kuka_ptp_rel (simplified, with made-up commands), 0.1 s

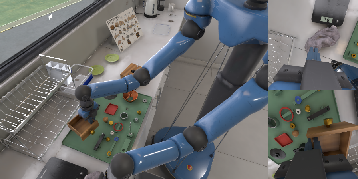R joints -2 52 53 0 -105 -113, 705 -190 963, 0 0 -100, 91 42 0, 9. L joints -3 48 61 2 -86 -41, 776 173 990, 40 -5 -92, -65 -72 -25, 3. Torso joints 671. Base. Camera 749 371 1737, -34 -61 -71, -88 47 1

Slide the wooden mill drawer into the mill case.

R: GRIP(0.1)
L: PTP_REL {A1 0.38, A2 -0.27, A3 -0.68, A4 0.03, A5 -0.12, A6 -0.42}
L: GRIP(0.0)
